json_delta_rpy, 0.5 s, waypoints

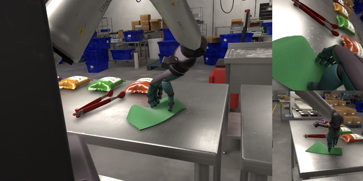R 331 -398 27, 1 0 -100, 90 44 1, 55, tips 15 12 125, 21 82 125, 4 82 125, -13 82 121, -27 84 109. Camera -332 -66 297, 90 -33 -27, -36 -93 -7

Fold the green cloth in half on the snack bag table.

{"arm": {"position": {"x": 0.8, "y": -1.2, "z": -4.7}, "rotation": {"roll": 0.0, "pitch": 0.1, "yaw": 0.0}, "thumb": {"thumb_x": -0.3, "thumb_y": 1.0, "thumb_z": -0.6}, "index": {"index_x": 0.0, "index_y": 0.1, "index_z": 0.0}, "middle": {"middle_x": -0.1, "middle_y": 0.2, "middle_z": 0.0}, "ring": {"ring_x": -0.1, "ring_y": 0.1, "ring_z": 0.0}, "little": {"little_x": -0.6, "little_y": 0.4, "little_z": -0.2}}}
